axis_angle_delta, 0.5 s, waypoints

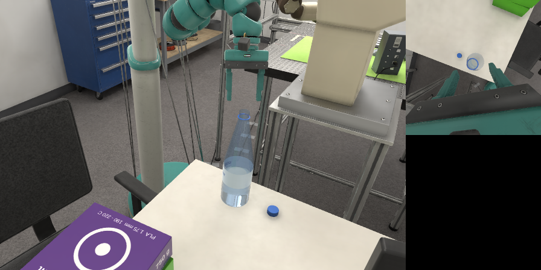R 102 -688 362, -7 -34 -94, -98 21 0, 69. Camera -199 -1419 746, 21 81 -55, 97 -23 3

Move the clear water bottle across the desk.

position: 0.2 -1.3 -3.8; rotation: 0.04 -0.88 0.47 0.1; gripper: 5.7
